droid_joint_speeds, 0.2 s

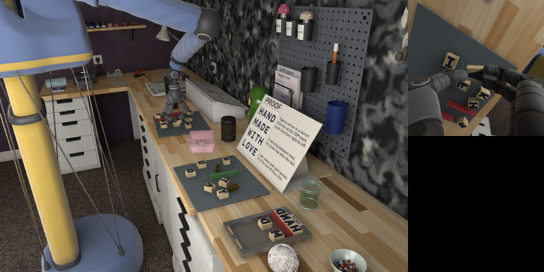R joints 71 21 -112 102 -64 -24 -25, 577 -13 811, 0 0 -100, -97 -24 0, 28, tips 0 -27 159, 15 23 160, -15 23 160. Torso joints 934. Base. Camera -35 -1573 1460, 41 82 -41, 89 -46 -4

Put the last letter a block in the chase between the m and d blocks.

[0.16, 0.49, -0.05, 0.42, 0.03, -0.02, -0.07, 0.91, 0.000, 0.000, 0.000, 0.000, 0.000, 0.000, 0.000, 0.000, 0.000, -0.007, 0.000, 0.000, 0.00]
